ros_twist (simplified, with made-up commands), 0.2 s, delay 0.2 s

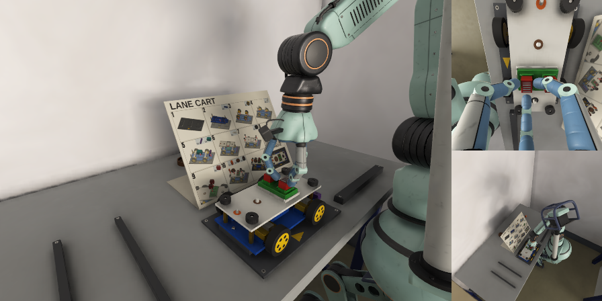R 157 276 123, 1 3 -100, 87 -50 -1, 27, tips 0 -21 146, 19 10 146, -18 10 146. Base. Camera -94 667 360, 71 -60 -37, -64 -76 0

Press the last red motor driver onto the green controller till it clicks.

twist: {linear: {x: -0.002, y: -0.002, z: 0.006}, angular: {x: 0.00, y: 0.00, z: 0.00}}
gripper: {position: 0.029}
thumb: {thumb_x: 0.000, thumb_y: 0.000, thumb_z: 0.000}
index: {index_x: 0.000, index_y: 0.000, index_z: 0.000}
middle: {middle_x: 0.000, middle_y: 0.000, middle_z: 0.000}
cmd_vel: {linear: {x: 0.000, y: 0.000}, angular: {z: 0.00}}
